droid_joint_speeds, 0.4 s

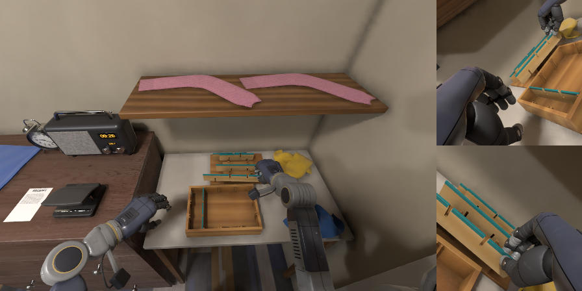R joints 9 2 -7 109 10 -55 -11, 520 -183 898, 34 4 -94, 93 12 34, 0, tips 17 44 121, 20 57 125, 3 54 124, -12 51 121, -28 54 109. L joints 9 -20 15 128 60 -72 -59, 369 152 937, 37 -29 -88, -70 54 -47, 29, tips 15 -25 124, 21 -69 125, 4 -69 125, -12 -70 122, -28 -72 109. Torso joints 609. Base. Head -3 44. Camera 114 -4 1473, 71 -4 -70, -5 -100 0

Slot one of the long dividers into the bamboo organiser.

[-0.02, 0.03, -0.01, 0.08, -0.01, -0.11, 0.02, 1.00, 0.000, 0.000, 0.000, 0.000, 0.000, 0.000, 0.000, 0.000, 0.000, 0.000, 0.000, 0.000, 0.000, 0.000, 0.000, 0.00, 0.00, 0.00, 0.00, 0.00, 0.00, 0.00, 0.69, 0.000, 0.000, 0.000, 0.000, 0.000, 0.000, 0.000, 0.000, 0.000, 0.000, 0.000, 0.000, 0.000, 0.000, 0.000, 0.000, 0.000, 0.000, 0.000, 0.00, 0.00]
